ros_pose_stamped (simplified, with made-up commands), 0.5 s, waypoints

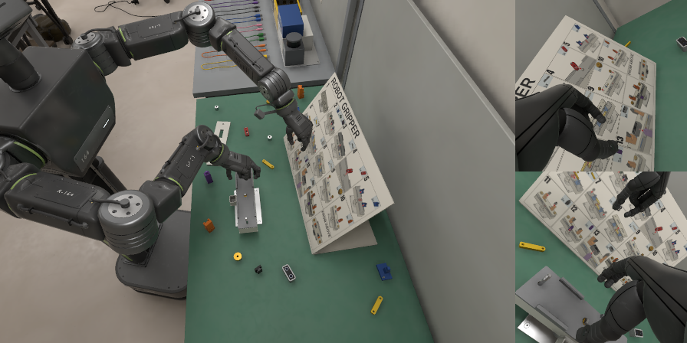R 503 49 150, 2 -10 -99, 97 26 0, 65, tips 13 0 104, 20 78 106, 5 79 105, -8 34 55, -18 34 49. L 659 152 200, 0 0 -100, -87 49 0, 16, tips 12 -19 105, 13 -59 106, 5 -36 62, -8 -34 55, -18 -33 50. Base. Camera 690 -424 912, -16 54 -83, 98 18 -7
right_pose: {position: {x: 0.5032, y: 0.0492, z: 0.1502}, orientation: {x: 0.607, y: 0.793, z: -0.032, w: 0.039}}
right_gripper: {position: 0.0655}
right_thumb: {thumb_x: 0.0129, thumb_y: 0.0004, thumb_z: 0.1041}
right_index: {index_x: 0.0200, index_y: 0.0784, index_z: 0.1055}
right_middle: {middle_x: 0.0052, middle_y: 0.0786, middle_z: 0.1050}
right_ring: {ring_x: -0.0085, ring_y: 0.0339, ring_z: 0.0548}
right_little: {little_x: -0.0185, little_y: 0.0336, little_z: 0.0488}
left_pose: {position: {x: 0.6587, y: 0.1520, z: 0.2000}, orientation: {x: 0.503, y: -0.864, z: 0.001, w: 0.002}}
left_gripper: {position: 0.0162}
left_thumb: {thumb_x: 0.0121, thumb_y: -0.0190, thumb_z: 0.1049}
left_index: {index_x: 0.0126, index_y: -0.0592, index_z: 0.1055}
left_middle: {middle_x: 0.0054, middle_y: -0.0365, middle_z: 0.0620}
left_ring: {ring_x: -0.0080, ring_y: -0.0339, ring_z: 0.0552}
left_little: {little_x: -0.0176, little_y: -0.0332, little_z: 0.0497}
base: {forward: 0.0000, left: 0.0000, turn_left: 0.000}

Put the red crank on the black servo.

right_pose: {position: {x: 0.5038, y: 0.0460, z: 0.1541}, orientation: {x: 0.609, y: 0.792, z: -0.030, w: 0.036}}
right_gripper: {position: 0.0646}
right_thumb: {thumb_x: 0.0130, thumb_y: 0.0004, thumb_z: 0.1041}
right_index: {index_x: 0.0200, index_y: 0.0786, index_z: 0.1055}
right_middle: {middle_x: 0.0052, middle_y: 0.0788, middle_z: 0.1050}
right_ring: {ring_x: -0.0085, ring_y: 0.0342, ring_z: 0.0551}
right_little: {little_x: -0.0180, little_y: 0.0330, little_z: 0.0498}
left_pose: {position: {x: 0.6590, y: 0.1519, z: 0.2000}, orientation: {x: 0.505, y: -0.863, z: 0.002, w: 0.002}}
left_gripper: {position: 0.0196}
left_thumb: {thumb_x: 0.0122, thumb_y: -0.0155, thumb_z: 0.1054}
left_index: {index_x: 0.0121, index_y: -0.0642, index_z: 0.1060}
left_middle: {middle_x: 0.0054, middle_y: -0.0367, middle_z: 0.0615}
left_ring: {ring_x: -0.0081, ring_y: -0.0339, ring_z: 0.0553}
left_little: {little_x: -0.0180, little_y: -0.0331, little_z: 0.0481}
base: {forward: -0.0001, left: 0.0001, turn_left: 0.000}
